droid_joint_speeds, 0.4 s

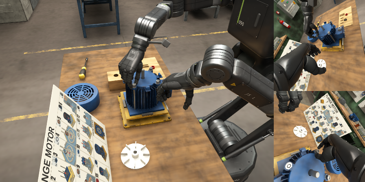R joints 86 1 -84 55 73 -55 15, 608 111 199, 0 0 -100, 74 67 0, 8, tips 14 30 125, 15 63 126, 6 43 74, -10 40 66, -22 39 59. L joints 50 49 -24 95 81 -89 -28, 497 289 243, 0 0 -100, -57 82 0, 59, tips 15 -10 125, 21 -84 126, 4 -84 125, -13 -85 122, -28 -87 109. Torso joints 305. Base. Camera 720 756 702, -15 -76 -64, -98 20 -1

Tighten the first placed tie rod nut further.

[-0.05, -0.01, 0.13, -0.14, 0.27, -0.01, -0.65, 0.89, 0.003, -0.006, 0.001, 0.000, 0.005, 0.000, 0.000, 0.000, 0.000, 0.000, 0.000, 0.000, 0.000, 0.000, 0.000, 0.00, 0.00, 0.00, 0.00, 0.00, 0.00, 0.00, 0.38, 0.000, 0.000, 0.000, 0.000, 0.000, 0.000, 0.000, 0.000, 0.000, 0.000, 0.000, 0.000, 0.000, 0.000, 0.000, 0.000, -0.001, 0.000, 0.001]
